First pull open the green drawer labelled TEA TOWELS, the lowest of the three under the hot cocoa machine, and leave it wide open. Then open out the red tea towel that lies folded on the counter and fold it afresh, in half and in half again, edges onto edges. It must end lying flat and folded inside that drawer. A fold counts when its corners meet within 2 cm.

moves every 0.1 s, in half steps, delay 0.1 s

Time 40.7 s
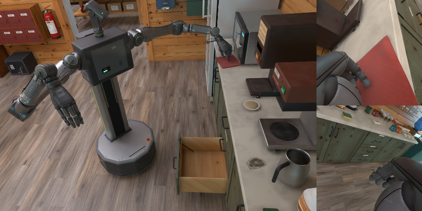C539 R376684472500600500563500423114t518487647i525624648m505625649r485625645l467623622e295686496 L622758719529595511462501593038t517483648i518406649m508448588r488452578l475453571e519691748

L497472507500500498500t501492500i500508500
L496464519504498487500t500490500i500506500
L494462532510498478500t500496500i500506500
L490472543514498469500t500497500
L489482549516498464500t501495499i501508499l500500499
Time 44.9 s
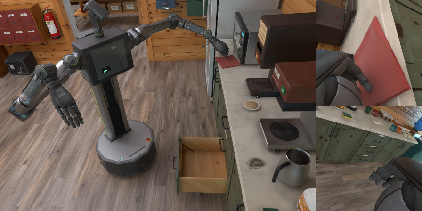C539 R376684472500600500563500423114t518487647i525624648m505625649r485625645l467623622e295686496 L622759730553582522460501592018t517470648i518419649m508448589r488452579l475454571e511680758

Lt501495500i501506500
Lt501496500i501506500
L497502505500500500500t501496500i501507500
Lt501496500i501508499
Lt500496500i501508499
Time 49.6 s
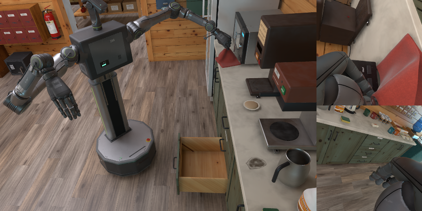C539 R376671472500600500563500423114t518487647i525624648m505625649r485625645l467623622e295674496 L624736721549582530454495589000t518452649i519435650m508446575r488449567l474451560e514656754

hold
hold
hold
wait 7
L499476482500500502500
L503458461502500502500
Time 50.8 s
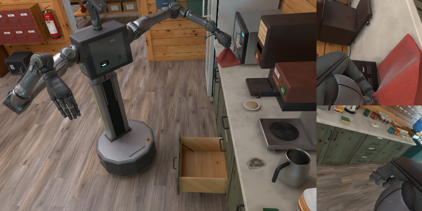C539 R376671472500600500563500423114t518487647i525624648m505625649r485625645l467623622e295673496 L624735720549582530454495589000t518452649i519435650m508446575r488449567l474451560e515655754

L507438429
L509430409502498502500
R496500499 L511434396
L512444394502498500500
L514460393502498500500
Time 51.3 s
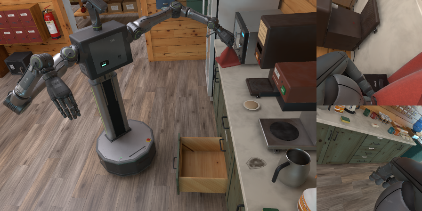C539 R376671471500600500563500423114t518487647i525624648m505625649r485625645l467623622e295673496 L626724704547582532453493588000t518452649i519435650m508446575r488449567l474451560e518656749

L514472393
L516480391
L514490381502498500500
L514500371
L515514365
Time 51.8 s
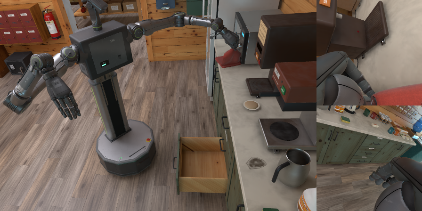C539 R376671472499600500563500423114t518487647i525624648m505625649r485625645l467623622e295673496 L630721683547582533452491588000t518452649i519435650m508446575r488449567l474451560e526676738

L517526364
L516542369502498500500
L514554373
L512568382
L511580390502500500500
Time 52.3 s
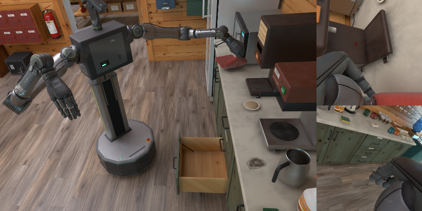C539 R376671471499600500563500423114t518487647i525624648m505625649r485625645l467623622e295673496 L634730658546582535451490587000t518452649i519435650m508446575r488449567l474451560e533697714

L509594407502500500500
L507600421504500499500
L503598442
L501588461502498500500
L499576476
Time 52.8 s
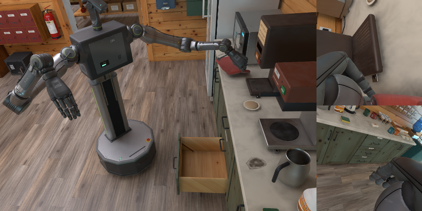C539 R376671471500600500563500423114t518487647i525624648m505625649r485625645l467623622e295673496 L636748643545581537451488586000t518452649i519435650m508446575r488449567l474451560e533710695

L499564486
L499544494
hold
hold
L496500501
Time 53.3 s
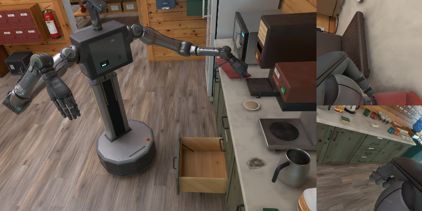C539 R376671471500600500563500423114t518487647i525624648m505625649r485625645l467623622e295673496 L636757641545581537450488586000t518452649i519435650m508446575r488449567l474451560e531714691

hold
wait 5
Lt501489496i502511496m500500502r500501502l501501502
Lt500501498i500500498m500501504r500502507l501502507
Lt500509499i499492499m500502511r500501507l501502506
Lt500510500i499491500m500501507r500501505
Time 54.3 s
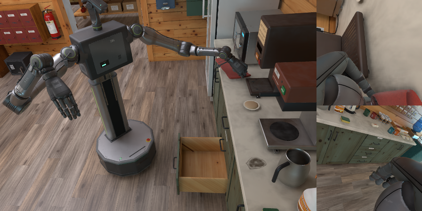C539 R376671472500600500563500423114t518487647i525624648m505625649r485625645l467623622e295673496 L636757641545581537450489586000t518453648i519435650m508447577r488450570l474452563e531714692

Lt500509500i499492500r500500502l500500502
Lt500504500m500500503r500500502l500500502
Li500499500m500500503r500500502l500500502
L498498500500502500500r500500502l500500502
L498498498495510505500t500499500m499500502r500500502
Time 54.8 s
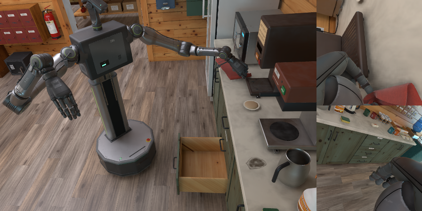C539 R376671472500600500563500423114t518487647i525624648m505625649r485625645l467623622e295673496 L636757641545581537450489586008t518463648i518426649m508448587r488451576l474453569e531714692

L497498496492520510500i500501500r500501502l501500502
L497496493487530515500
L496496489485534517500r500501501
L492494481485536517500
L491494473485538517500
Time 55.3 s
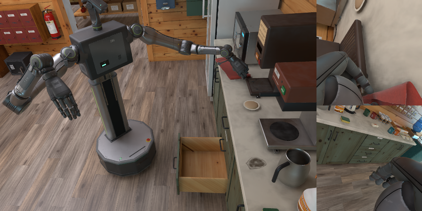C539 R376671472500600500563500423114t518487647i525624648m505625649r485625645l467623622e295673496 L636757639543587525465491593007t518462648i519426649m507448588r488452578l475453571e533710692

L488494468487540519500
L485494462487538519500
L478484459489534514500
L474472462489524508500
L473458475492510500500
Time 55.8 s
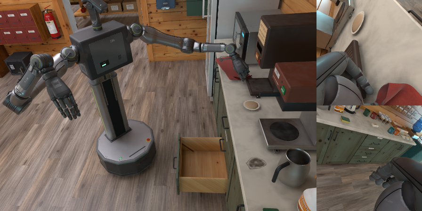C539 R376671471500600500563500423114t518487647i525624648m505625649r485625645l467623622e295673496 L633757631537592507490496599007t517462648i519426649m507448588r488452579l475453571e537704686

L475452488495496493500
L479462498497492493500
hold
hold
hold
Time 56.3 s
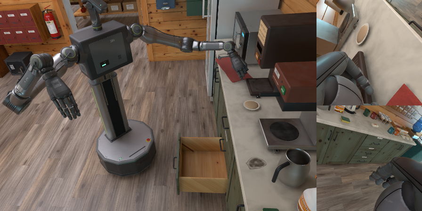C539 R376671472500600500563500423114t518487647i525624648m505625649r485625645l467623622e295673496 L630750629540591505489499599007t517462648i519426649m507448588r488452579l475453571e535706692

hold
hold
hold
hold
L496496503
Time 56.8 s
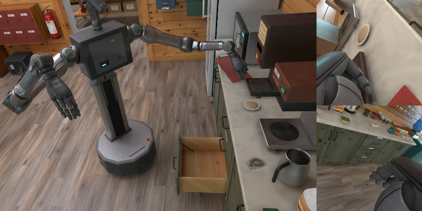C539 R376671472500600500563500423114t518487647i525624648m505625649r485625645l467623622e295673496 L629750629540592505489500599007t517462648i519426649m507448588r488452579l475453571e535706692

hold
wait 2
L502496508495490505500t500504500i499496500
L505496513490476512500t500508500i499493500
L508494523481460520500t500509500i499492500
L512494528477450527500
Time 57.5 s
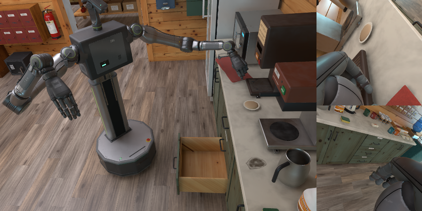C539 R376671471500600500563500423114t518487647i525624648m505625649r485625645l467623622e295673496 L630750630535594504480503598016t517469648i518421649m507448589r488452579l475453571e535706693

L514494532473442530500
L515494534471438532500
L515496534471438532500i500499500
L515494534471438532500
L515494534471436532500
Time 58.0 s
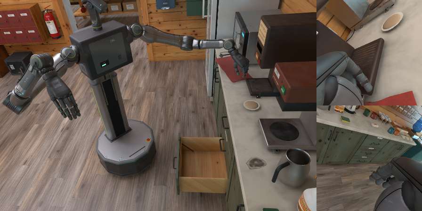C539 R376671472500600500563500423114t518487647i525624648m505625649r485625645l467623622e295673496 L632750636514599496442511581021t517472648i518418649m507448589r488452579l475453571e535704696

L513496536474436534500
L513496536472436534500
L513498536471436532500
L515498536471436530500
L519500533473434528500
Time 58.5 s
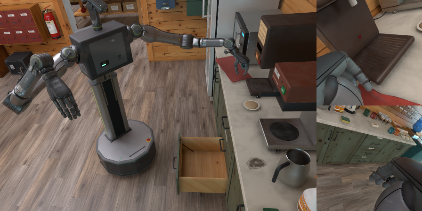C539 R376671472500600500563500423114t518487647i525624648m505625649r485625645l467623622e295673496 L634750642497598480412507547021t517472648i518418649m507448589r488452579l475453571e535702699

L528500527472434522500
L538504519472432515500
L549506511472430505500
L556510504473428499500
L558510497475428495500
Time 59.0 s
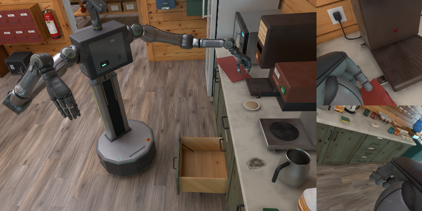C539 R376671472500600500563500423114t518487647i525624648m505625649r485625645l467623622e295673496 L642751645501592461400502503021t517472648i518418649m507448589r488452579l475453571e535703698

L556510495477432494500
L548508495481442496500
L538506495487454494500
L524502495491470496500
hold
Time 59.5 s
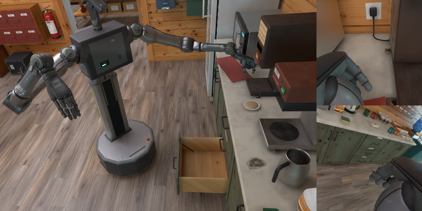C539 R376671471500600500563500423114t518487647i525624648m505625649r485625645l467623622e295673496 L653753644519586453406503466021t517472648i518418649m507448589r488452579l475453571e536706690

hold
hold
hold
hold
hold
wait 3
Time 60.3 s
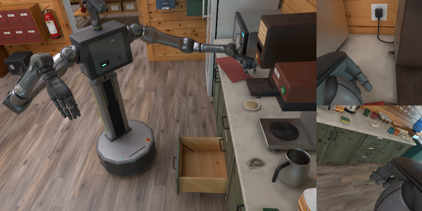C539 R376671472500600500563500423114t518487647i525624648m505625649r485625645l467623622e295673496 L653753643521586453407503463021t517472648i518418649m507448589r488452579l475453571e536706689

L494510501
L492520500500502502500
L490526500
L492524500
L494520501
L494516501
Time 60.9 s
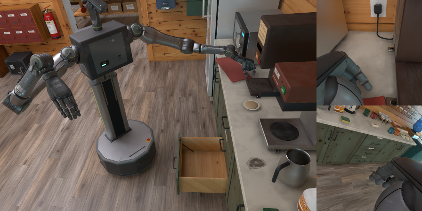C539 R376671472500600500563500423114t518487647i525624648m505625649r485625645l467623622e295673496 L653757643520586453407502464021t517472648i518418649m507448589r488452579l475453571e535707688

L496510501
hold
hold
hold
hold
L494502499t500498501i500504500
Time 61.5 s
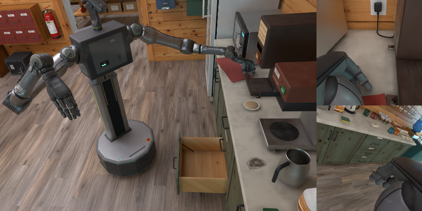C539 R376671472500600500563500423114t518487647i525624648m505625649r485625645l467623622e295673496 L652758643520586453407502464020t518471648i518418649m507448589r488452579l475453571e535708688

L492502500t500496500i500505500
L489502498t500496500i500505500
L489502498t500495500i500505500
L489500498t499496500i500505500
L489500498t499496500i500506500
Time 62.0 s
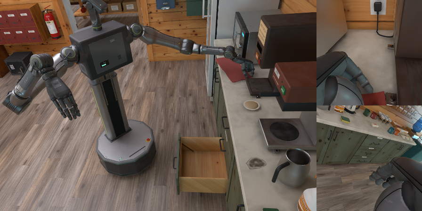C539 R376671472500600500563500423114t518487647i525624648m505625649r485625645l467623622e295673496 L651758643520586453407502464011t519466648i519425650m507448588r488452579l475453571e534709689

L489500498t499496500i500506500
L489500498t499496500i500506500
L489500498t499496500i500506500
L489498498t499496500i501506500
L489496498t499496500i501507500
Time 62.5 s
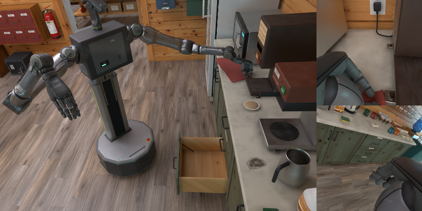C539 R376671471500600500563500423114t518487647i525624648m505625649r485625645l467623622e295673496 L650758642520586453407502464001t519459648i519434650m507448588r488452579l475453571e534710691

L489494498t499496500i501507499
L489494498t499496500i501507498
L489492498t500496500
Lt500495500
L494492499t500495500
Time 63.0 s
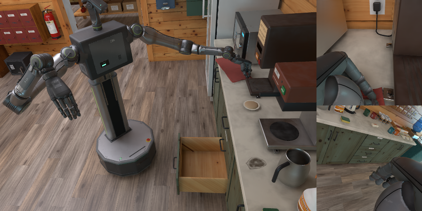C539 R376671472500600500563500423114t518487647i525624648m505625649r485625645l467623622e295673496 L648758642520586453407502464000t518455648i520440649m507448588r488452579l475453571e533711693

L494482499t500494500
L491472498t500493499
L489462498t500492499
L489460498t500495499i500501500
L490468500t501493498i501505499m501500499r500500499l500500499
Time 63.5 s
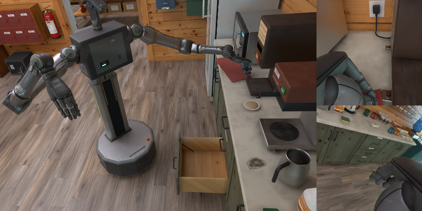C539 R376671472500600500563500423114t518487647i525624648m505625649r485625645l467623622e295673496 L647753641520586453407502464000t517451649i519436650m507448588r488452579l475453571e533710695

Lt501496498i501504499m501500498r500500498l500500498
Lt501498499l500500499
Li500503499
Lt500498499i500501500m500500501r500500501
hold
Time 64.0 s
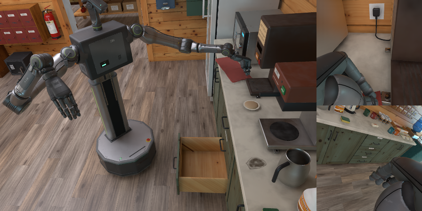C539 R376671472500600500563500423114t518487647i525624648m505625649r485625645l467623622e295673496 L646751641520586453407502464000t518453649i520439650m508448587r488452577l475453570e533710696

Lt500497499l500500501
Lt501494498i501504498m500500499r500500499l501500500
Li501505498m500500498r500499498l501500498
Lt501494498m500500497r500499497
Lm500500497r500500498l500500498
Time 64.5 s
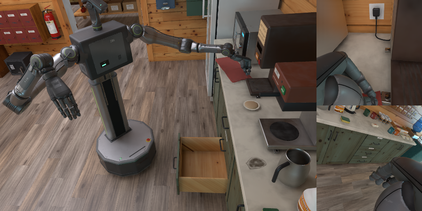C539 R376671472500600500563500423114t518487647i525624648m505625649r485625645l467623622e295673496 L646751641520586453407502464000t518451648i520437650m508448585r489452575l475453568e533710696

L502500502t500498499i500502500
L507502505498500502500t500509500i499492501m500500501r500500501l500500501
L511506506t501515500i499489499m500500504r500500502l500500502
L514508508498502502500t500518500i498481500m500500504r500500503
L514508508498502502500i498482500l500500502
L514508508i499491499
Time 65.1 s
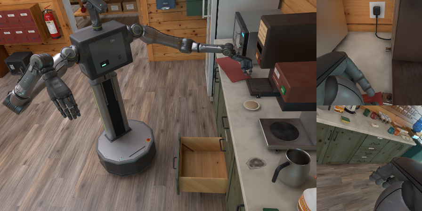C539 R376671472500600500563500423114t518487647i525624648m505625649r485625645l467623622e295673496 L648753642519586452406501465014t518467648i518423650m508448588r489452577l475453570e534708693

L514508510500502502500
L514508508498502502500i500501499
L512510508
L507516507
L505518503
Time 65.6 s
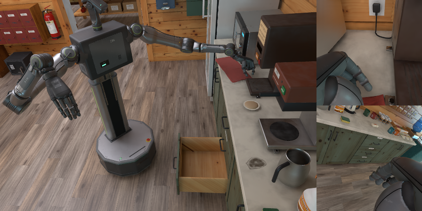C539 R376671472500600500563500423114t518487647i525624648m505625649r485625645l467623622e295673496 L651755643516586451406499466020t518471648i518418649m508448588r489452578l474453571e536706689

L500520502
L498514502
hold
hold
L496500501
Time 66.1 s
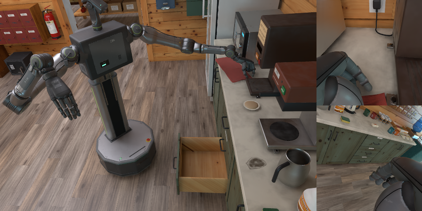C539 R376671472500600500563500423114t518487647i525624648m505625649r485625645l467623622e295673496 L652758643517586451406499466020t518471648i518418649m508448588r489452578l474453571e536706687

L496500501500500502500
Lt500499500
Li499501500
hold
hold
L494500501500500500500t500497500i500505500
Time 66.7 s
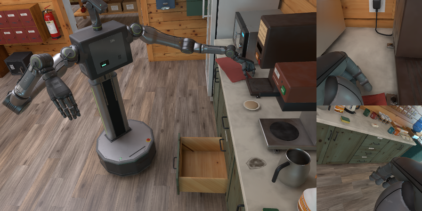C539 R376671471500600500563500423114t518487647i525624648m505625649r485625645l467623622e295673496 L652758643516586451406499466019t518470648i518418649m508448588r489452578l474453571e536706686

L492500502t500496500i500506500
L490500500500500498500t500496500i500507499
L489500498t500496500i501507499
L489500498t500496500
L489498498i500502500
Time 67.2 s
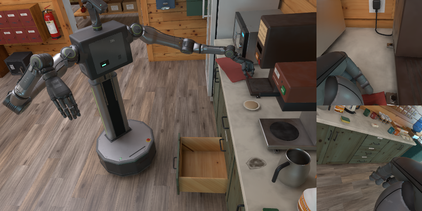C539 R376671472500600500563500423114t518487647i525624648m505625649r485625645l467623622e295673496 L651758643517586451406499466008t518464648i519427649m508448588r489452578l474453571e535707688

L491498498502500500500t500499500
L491498498t500496499i501505499m500500498r500500499l500500498
Lt500494498i501508498m500500496r500500496l501500497
hold
Lt500498500i500502500m500500496r500500496l501499497
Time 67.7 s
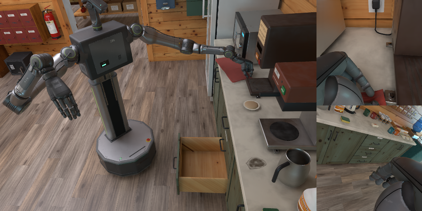C539 R376671471500600500563500423114t518487647i525624648m505625649r485625645l467623622e295673496 L650759643517586452406500466000t519457646i519434647m508448584r489452575l475453568e535708689

Lt500502501i500498501m500500496r500500497l500500497
Lm500500496r499499497l500500497
Lt499500500i500499500l500500498
Lm499500500l500499500
Lr500499500
L494498501m500500501
L492498500
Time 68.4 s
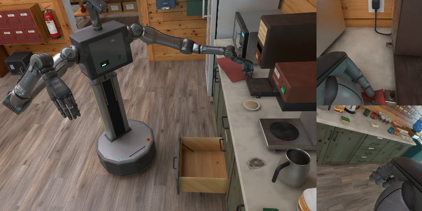C539 R376671472500600500563500423114t518487647i525624648m505625649r485625645l467623622e295673496 L650759643517586452406500466000t518458647i520433648m507448581r488451572l474452565e535708689

L490498500i500501500
L490496500
L490496500
L489496498
hold
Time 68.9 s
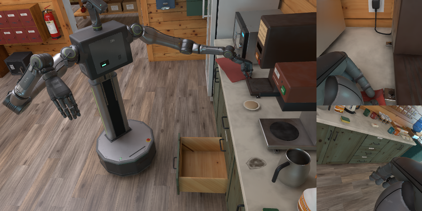C539 R376671472500600500563500423114t518487647i525624648m505625649r485625645l467623622e295673496 L649759642517586452406500466000t518457647i520433648m508448581r488451572l474452565e534709691

hold
hold
hold
L494488499
L489476498
L487464498
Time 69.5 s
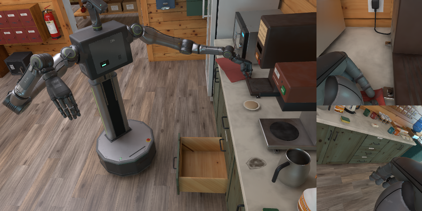C539 R376671472500600500563500423114t518487647i525624648m505625649r485625645l467623622e295673496 L648758642517586452406500466000t518457647i520433648m508448581r488451572l474452565e534710692

L485460499
L487466498t500504501i499496501m500501503r500501503l501501502
Lt500500501i499499501m500501508r500501507l501502506
L494488499t500498501i500501501
hold
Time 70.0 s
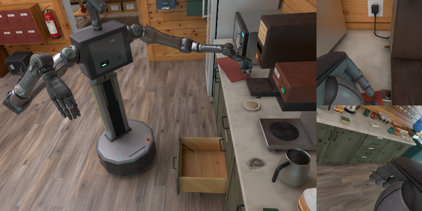C539 R376671472500600500563500423114t518487647i525624648m505625649r485625645l467623622e295673496 L646752641517586452406500466000t518458648i519432649m508449588r488452578l475454570e533709695

Lt500496500i500504500
Lt500496500i500504500
Lt500496500i501505500
Lt500496500
Lt500496500
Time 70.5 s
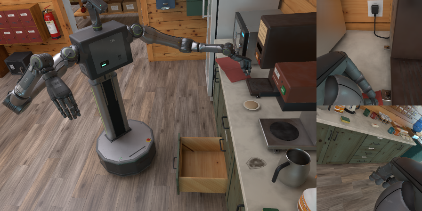C539 R376671472500600500563500423114t518487647i525624648m505625649r485625645l467623622e295673496 L646752641517586452406500466000t518453648i520437650m508449589r488452579l475454571e533709695

Lt500498500i500501500
Lt500508501i499491502
Lt500516501i498482501
Lt500522500i498475500
Lt500520499i499479499
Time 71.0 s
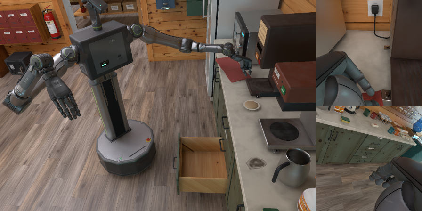C539 R376671472500600500563500423114t518487647i525624648m505625649r485625645l467623622e295673496 L646752641517586452406500466014t518467649i518420651m508449589r488452579l475454571e533709695

Li500489498
hold
Li500500499
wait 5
L498498502500502500500
L500498502500504500500
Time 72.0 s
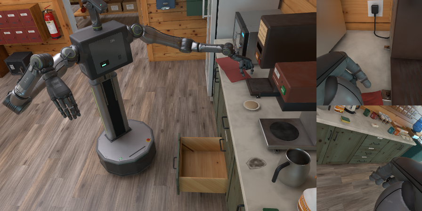C539 R376671472500600500563500423114t518487647i525624648m505625649r485625645l467623622e295673496 L646752641517586452406500466032t518479648i518410649m508449589r488452579l475454571e533709695

L501500504
L501500504500504500500
L501500504500504500500
L501498504500506500500
L501498504
